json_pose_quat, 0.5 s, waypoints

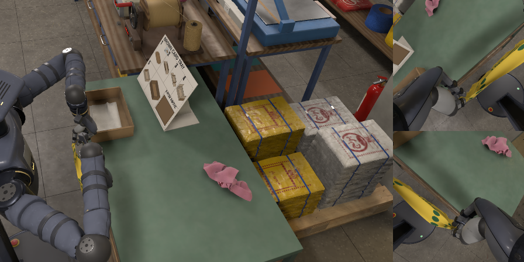R 304 -157 1062, -52 0 -86, 85 13 -51, 0, tips 14 32 125, 21 48 125, 5 46 125, -10 43 56, -22 42 51. L 304 76 1061, -52 0 -86, -85 13 51, 0, tips 15 -31 123, 23 -43 123, 6 -43 123, -10 -43 56, -22 -42 51. Base. Camera 226 -1038 2270, 32 62 -72, 93 -36 11
{"right": {"position": [0.304, -0.157, 1.062], "rotation": [0.203, -0.634, -0.725, 0.177], "gripper": 0.000, "thumb": [0.014, 0.032, 0.125], "index": [0.021, 0.048, 0.125], "middle": [0.005, 0.046, 0.125], "ring": [-0.010, 0.043, 0.056], "little": [-0.022, 0.042, 0.051]}, "left": {"position": [0.304, 0.076, 1.061], "rotation": [0.200, 0.634, -0.725, -0.178], "gripper": 0.000, "thumb": [0.015, -0.031, 0.123], "index": [0.023, -0.043, 0.123], "middle": [0.006, -0.043, 0.123], "ring": [-0.010, -0.043, 0.056], "little": [-0.022, -0.042, 0.051]}, "base": [0.000, 0.000, 0.000]}

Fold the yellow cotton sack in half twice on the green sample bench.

{"right": {"thumb": [0.018, 0.059, 0.115], "index": [0.019, 0.036, 0.119], "middle": [0.005, 0.036, 0.119], "ring": [-0.011, 0.043, 0.055], "little": [-0.021, 0.042, 0.051]}, "left": {"thumb": [0.017, -0.050, 0.117], "index": [0.020, -0.036, 0.120], "middle": [0.005, -0.036, 0.119], "ring": [-0.011, -0.043, 0.056]}}
